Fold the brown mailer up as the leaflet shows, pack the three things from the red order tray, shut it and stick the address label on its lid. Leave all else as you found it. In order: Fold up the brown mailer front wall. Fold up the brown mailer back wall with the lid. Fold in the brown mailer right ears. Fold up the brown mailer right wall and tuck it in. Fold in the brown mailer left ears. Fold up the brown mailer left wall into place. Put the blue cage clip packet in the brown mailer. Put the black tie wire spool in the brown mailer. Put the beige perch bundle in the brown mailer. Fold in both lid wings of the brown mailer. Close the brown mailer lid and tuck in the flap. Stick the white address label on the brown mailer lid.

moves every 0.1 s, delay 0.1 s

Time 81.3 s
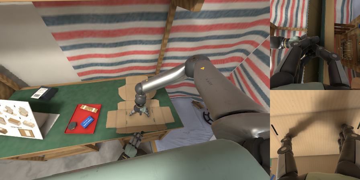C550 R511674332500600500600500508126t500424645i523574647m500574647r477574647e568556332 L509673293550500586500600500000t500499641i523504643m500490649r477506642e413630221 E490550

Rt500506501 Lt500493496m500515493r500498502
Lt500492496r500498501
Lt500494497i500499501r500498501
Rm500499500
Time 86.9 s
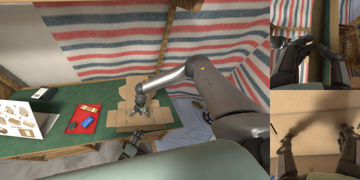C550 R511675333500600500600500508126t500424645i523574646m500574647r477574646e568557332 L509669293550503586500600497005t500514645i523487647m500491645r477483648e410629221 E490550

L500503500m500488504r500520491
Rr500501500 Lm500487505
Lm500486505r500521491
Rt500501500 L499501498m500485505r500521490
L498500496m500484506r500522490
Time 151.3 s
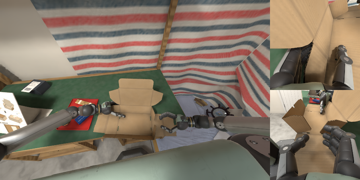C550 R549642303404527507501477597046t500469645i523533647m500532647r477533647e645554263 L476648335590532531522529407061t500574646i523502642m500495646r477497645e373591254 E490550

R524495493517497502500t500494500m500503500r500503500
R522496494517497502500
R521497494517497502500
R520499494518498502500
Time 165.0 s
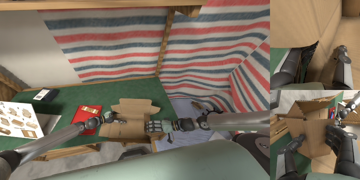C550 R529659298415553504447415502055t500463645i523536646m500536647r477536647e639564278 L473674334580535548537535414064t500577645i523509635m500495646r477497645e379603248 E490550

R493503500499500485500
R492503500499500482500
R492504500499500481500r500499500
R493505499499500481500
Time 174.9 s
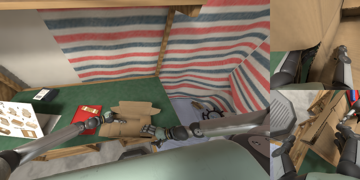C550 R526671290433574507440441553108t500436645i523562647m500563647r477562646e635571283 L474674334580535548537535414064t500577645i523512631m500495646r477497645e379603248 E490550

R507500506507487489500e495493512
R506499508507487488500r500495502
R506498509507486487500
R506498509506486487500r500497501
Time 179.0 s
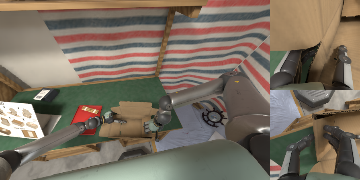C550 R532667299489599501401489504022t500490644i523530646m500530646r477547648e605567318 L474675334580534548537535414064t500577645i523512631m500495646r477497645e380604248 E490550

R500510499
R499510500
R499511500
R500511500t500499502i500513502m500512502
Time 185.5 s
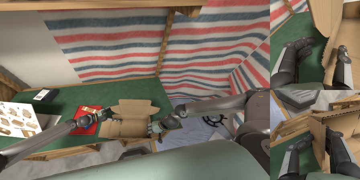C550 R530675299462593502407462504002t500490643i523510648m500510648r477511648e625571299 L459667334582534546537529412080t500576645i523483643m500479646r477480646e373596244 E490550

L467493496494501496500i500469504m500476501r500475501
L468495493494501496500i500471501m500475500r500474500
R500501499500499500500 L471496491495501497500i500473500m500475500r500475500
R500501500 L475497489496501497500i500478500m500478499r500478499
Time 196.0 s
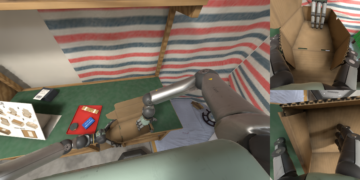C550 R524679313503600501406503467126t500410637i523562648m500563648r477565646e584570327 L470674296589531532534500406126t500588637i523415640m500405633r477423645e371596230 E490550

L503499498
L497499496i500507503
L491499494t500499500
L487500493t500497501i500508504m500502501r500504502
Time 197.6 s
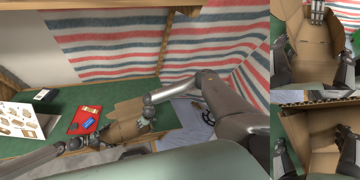C550 R524679313503600501406503467126t500410637i523563648m500563648r477565646e584570327 L461674293590531532533500406126t500575644i523427646m500415639r477435649e368591227 E490550

Lt500491504i500509503m500506504r500506500
Lt500487505i500513502m500509506r500509500
Lm500508504r500508499
L501500500t500490503i500510500m500507503r500506499
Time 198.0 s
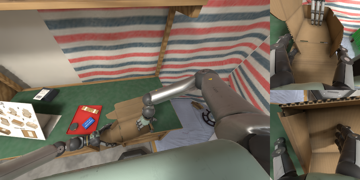C550 R524679313503600501406503467126t500410637i523563648m500563648r477565646e584570327 L461674293590531531533500406124t500565648i523436648m500424644r477445649e368591227 E490550

Lt500493501i500508500m500506503r500504499
Lt500499499i500505499m500502502r500501499
Lt500504497i500503499m500500501r500498499
L502499500t500503498i500503500m500501501r500499499
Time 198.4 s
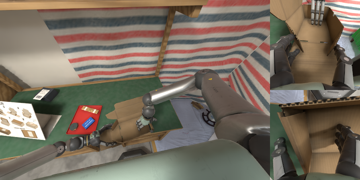C550 R524679313503600501406503467126t500410637i523563648m500563648r477565646e584570327 L461674293590531531533500406119t500564648i523440647m500428647r477448648e368591227 E490550

Lt500500498i500504500m500502501r500501499
L502499500t500497499m500503501
Lt500496500m500503501r500502500
Lt500495500i500505500m500503500r500502500
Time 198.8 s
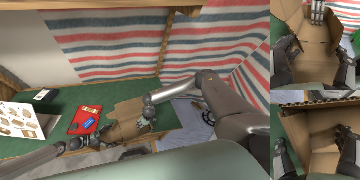C550 R524679313503600501406503467126t500410637i523563648m500563648r477565646e584570327 L461674293590531532533500406117t500564646i523441647m500430648r477449647e368591227 E490550

Lm500503500r500503500
hold
Lt500496500i500505501m500502500r500503500
hold
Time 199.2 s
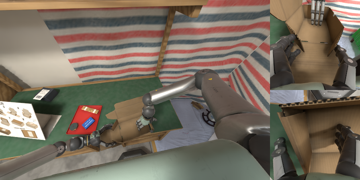C550 R524679313503600501406503467126t500410637i523563648m500563648r477565646e584570327 L461674293590531532533500406111t500562646i523443647m500433648r477451647e368591227 E490550

Lt500496500i500506501m500502500r500502500
Lt500496500i500506500r500502500
Lt500496500m500502500r500502500
Lt500496500i500505500r500502500
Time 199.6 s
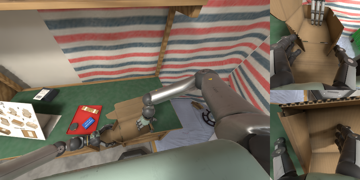C550 R524679313503600501406503467126t500410637i523563648m500563648r477565646e584570327 L461674293590531532533500406106t500559646i523446647m500436648r477454647e368591227 E490550

Lt500496500i500505500m500502499r500503500
Lt500495500
Li500505500m500502499r500503500
Lt500495500i500506500m500502500r500503500
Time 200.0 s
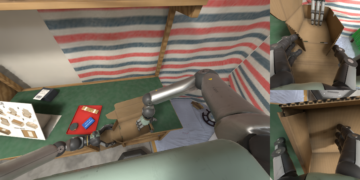C550 R524679313503600501406503467126t500410637i523563648m500563648r477565646e584570327 L461674293590531532533500406101t500557645i523448647m500438647r477456647e368591227 E490550

Lt500495500m500502500r500503500
Lt500495500i500506500m500502500r500503500
Lt500495500m500503500
Lt500495500i500506501m500503500r500503500
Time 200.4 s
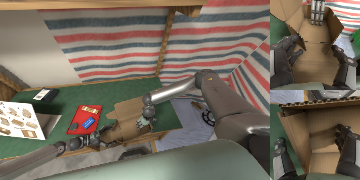C550 R524679313503600501406503467126t500410637i523563648m500563648r477565646e584570327 L461674293590531532533500406096t500554645i523451646m500441647r477459647e368591227 E490550

Lm500503500
Lt500495500i500506500r500503500
Lm500502500
Lt500495500m500502500r500503500
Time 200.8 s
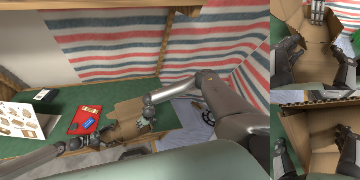C550 R524679313503600501406503467126t500410637i523563648m500563648r477565646e584570327 L461674293590531532533500406090t500551645i523454647m500443647r477462647e368591227 E490550

Lt500497500i500504500m500502500
Lt500497500
Li500504500
Lt500498500
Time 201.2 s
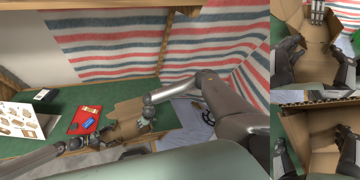C550 R524679313503600501406503467126t500410637i523563648m500563648r477565646e584570327 L461674293590531532533500406088t500550645i523455647m500445647r477464647e368591227 E490550

L505499501t500499500
L510498503e502502507
L514498505
L515499505
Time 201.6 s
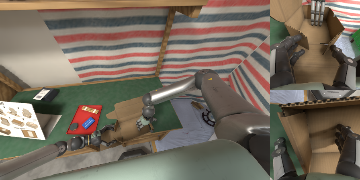C550 R524679313503600501406503467126t500410637i523563648m500563648r477565646e584570327 L464674294590531532533500406087t500550645i523458646m500445647r477464647e369592229 E490550

L516499505
L516499505
L517499504t500503500i500490500m500501500r500488500
L517499504r500484500
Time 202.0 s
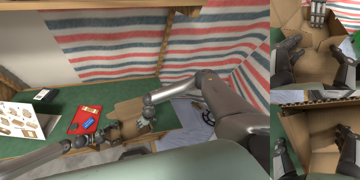C550 R524679313503600501406503467126t500410637i523563648m500563648r477565646e584570327 L470674296590531531533500406087t500550645i523458647m500445647r477462647e370595231 E490550

L517499504
L516498504
L515498504i500497500
L515499503
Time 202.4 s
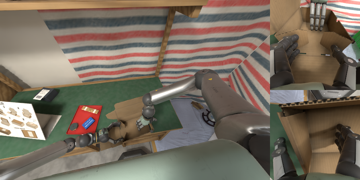C550 R524679313503600501406503467126t500410637i523563648m500563648r477565646e584570327 L476674298590531531533500406088t500552645i523450646m500446647r477449647e372598233 E490550

L513499503
L511499502
L508499501
hold
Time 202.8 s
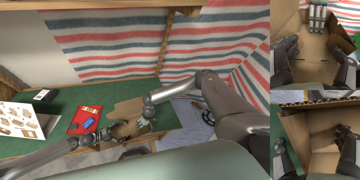C550 R523679313503600501406503467126t500410637i523563648m500563648r477565646e584570327 L480674299590531531533500406088t500552645i523449647m500447647r477448647e374600234 E490550

hold
L501500500
hold
L503501501t500503500i500497500m500498500r500498500
L506502502t500507500i500493500m500495500r500494500
L508501502t500510500i500491500m500493500r500491500
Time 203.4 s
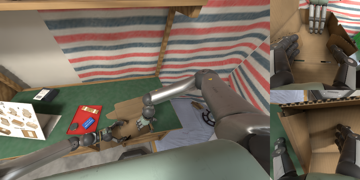C550 R524679313503600501406503467126t500410637i523563648m500563648r477565646e584570327 L480674299590531532533500406089t500552645i523448647m500446647r477447647e375601235 E490550

L508500502t500510500i500492500m500493500
L507500502t500509499i500494499m500495499
L506500502t500507499i500496500m500496499
L504500501t500506499i500499500
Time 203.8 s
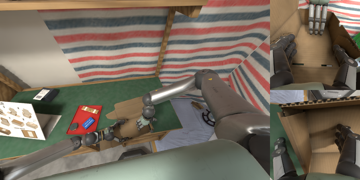C550 R523679313503600501406503467126t500410637i523563648m500563648r477565646e584570327 L483674300590531532533500406104t500561645i523439646m500439647r477440647e376602236 E490550

Lt500506499
hold
hold
hold
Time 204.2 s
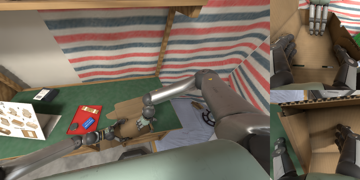C550 R524679313503600501406503467126t500410637i523563648m500563648r477565646e584570327 L483674301590531531533500406106t500562645i523438647m500439647r477440647e376603236 E490550

L492499496t500502500i500501500m500500499
L482499493t500496500i500505500m500505500r500504500
L475498491t500492500i500508500m500508500r500507500
L475497491t500489500i500510500m500511501r500510500
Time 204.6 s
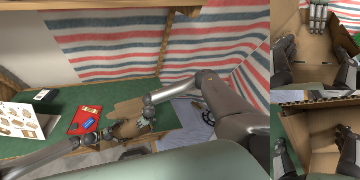C550 R523679313503600501406503467126t500410637i523563648m500563648r477565646e583570327 L478674299590531531533500406102t500561645i523442647m500441646r477441647e373599233 E490550

L475496490t500491500i500510500m500511500r500511500
L475496490501501500500i500511500m500511500r500511500e488483494
L474495489507501502500t500495500i500511500m500511500r500511500
L473493488514501503500t500494500i500511500m500512500r500511500
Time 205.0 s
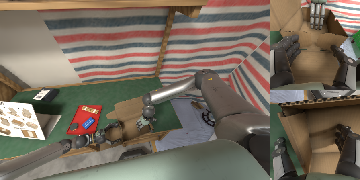C550 R523679313503600501406503467126t500410637i523563648m500563648r477565646e584570327 L467672295590531531533502405080t500551645i523454647m500454647r477454647e368591229 E490550

L473493485516502504500t500492500i500505500m500505500r500505500
L474492486516502504500t500491500i500505500m500505500r500505500
L476494486516502504500t500491500
L479496487516502503500t500497500i500504500m500504500r500504500
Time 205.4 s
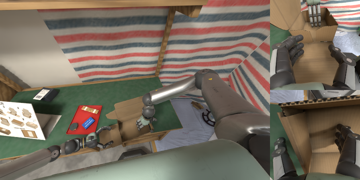C550 R524679313503600501406503467126t500410637i523563648m500563648r477565646e584570327 L455669289589528536529526408064t500544645i523462647m500462647r477462647e364584223 E490550

L481497488517501503500t500484497i500511498m500511498r500511498
L482497487517501504500t500498500i500501500m500501500r500501500
L483498487516502504500t500496500i500500501m500499500r500501500
L484498488516502504500t500503501i500495501m500495501r500496501
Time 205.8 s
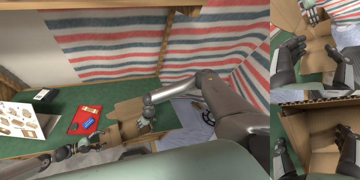C550 R524679313503600501406503467126t500410637i523563648m500563648r477565646e584570327 L446668283588524541525550417049t500535645i523468646m500468646r477468646e363580219 E490550

L485499489516501503500r500497500
L486500488516501503500t500501500
L487501488516502504500
L487503488517502504500
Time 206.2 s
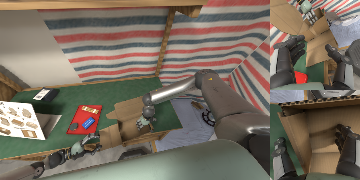C550 R524679313503600501406503467126t500410637i523563648m500563648r477565646e584570327 L439668278588519544520569431055t500537645i523465647m500465647r477465647e363579216 E490550

L488506488516502503500
L490508488516501503500
L492509489516501504500
L494510490516502504500
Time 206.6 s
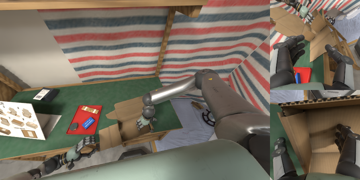C550 R524679313503600501406503467126t500410637i523563648m500563648r477565646e584570327 L434671273588512546514585450055t500537645i523464647m500465647r477464647e364583215 E490550

L496512491516502504500
L497516491516501504500
L498520492517501504500
L500522493516501503500
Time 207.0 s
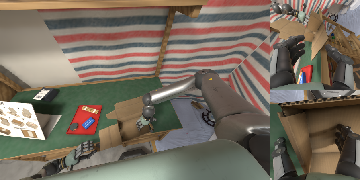C550 R524679313503600501406503467126t500410637i523563648m500563648r477565646e584570327 L432677269589507546507596472055t500537645i523464647m500465647r477464647e369592215 E490550

L502525494514501503500
L503528494513501503500
L504531496511501503500
L507532499509501503500
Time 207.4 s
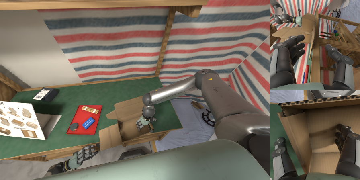C550 R524679313503600501406503467126t500410637i523563648m500563648r477565646e584570327 L432688267589501545503600493055t500537645i523464647m500465647r477464647e379606214 E490550

L514530503505501502500e534534508
L520524507502500501500
L527516511
L530508513
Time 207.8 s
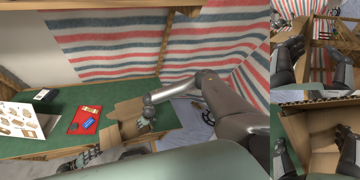C550 R524679313503600501406503467126t500410637i523563648m500563648r477565646e584570327 L438700269590499544501600500055t500537645i523464647m500465647r477464647e392619218 E490550

L525500511
L518497507
L509498503
hold
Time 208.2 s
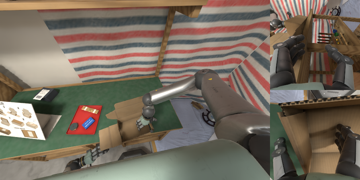C550 R523679313503600501406503467126t500410637i523563648m500563648r477565646e584570327 L448701273590500544500600500055t500537645i523464647m500465647r477464647e391619221 E490550

hold
hold
hold
L501492500
L502486499
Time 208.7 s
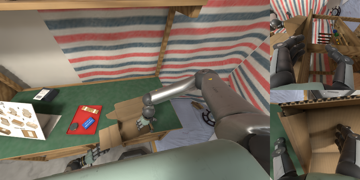C550 R523679313503600501406503467126t500410637i523563648m500563648r477565646e584570327 L448700273590500544500600500055t500537645i523464647m500465647r477464647e390618221 E490550

L502484499
L502483499
L501483500
L501482500
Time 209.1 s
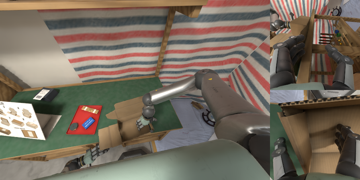C550 R524679313503600501406503467126t500410637i523563648m500563648r477565646e584570327 L448693273590500544500600500055t500537645i523464647m500465647r477464647e383611221 E490550

L501482499
L500482499
L499481500
L498481500
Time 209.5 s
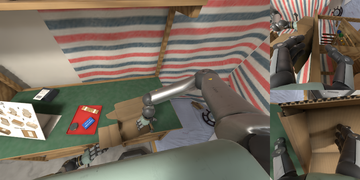C550 R524679313503600501406503467126t500410637i523563648m500563648r477565646e584570327 L448685273590500544500600500054t500537645i523464647m500466647r477464647e377604222 E490550

L499480500m500498500
L500480500
L503480501
L505481503500501500500
